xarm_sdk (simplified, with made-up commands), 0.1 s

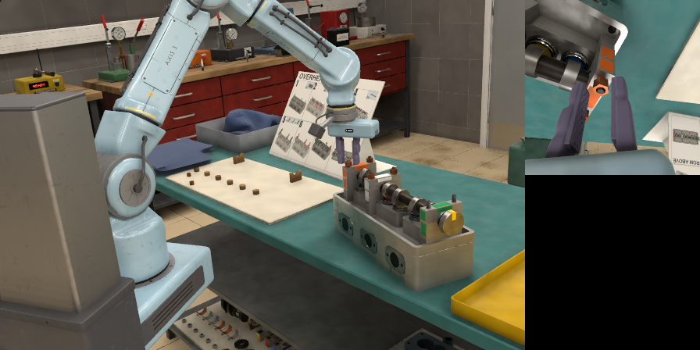R 446 -320 169, 0 0 -100, 14 99 0, 23. Base. Camera -688 -627 535, 87 39 -32, 38 -92 -9
arm.set_servo_cartesian([446.1, -320.3, 169.1, -180.0, 0.0, 172.0])
arm.set_gripper_position(275)
base.move(0.0, 0.0, 0.0)

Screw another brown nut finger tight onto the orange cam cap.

arm.set_servo_cartesian([440.7, -320.7, 169.6, -179.8, -0.1, 199.9])
base.move(0.1, 0.2, 0.0)
